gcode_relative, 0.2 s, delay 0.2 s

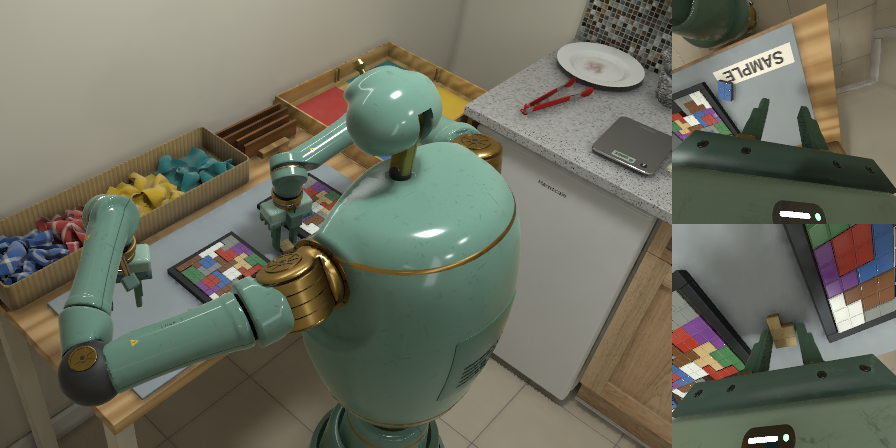R 422 -99 31, 0 0 -100, -23 -97 0, 34. L 410 338 162, 0 0 -100, 53 85 0, 41. Base. Camera -439 812 1215, 46 -59 -67, -73 -67 9

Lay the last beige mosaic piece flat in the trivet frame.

T1 G91 G1 X-0.4 Y-0.1 Z-0.4 A0.0 B0.0 C0.0 S28.4
